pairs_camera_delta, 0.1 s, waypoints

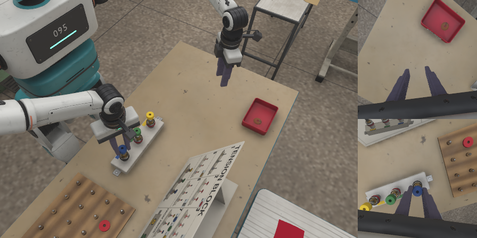R -185 95 928, -3 56 83, -85 41 -32, 27. L 160 -153 1062, -3 56 83, 21 81 -54, 44. Base. Camera 915, 3 -56 -83

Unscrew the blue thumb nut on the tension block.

R: position x=+1 y=+0 z=+0 rotation rx=+0.8 ry=-14.1 rz=-20.7 grip=-11 | L: position x=+0 y=+0 z=-1 | base forward=-1 left=+0 turn_left=+0.0
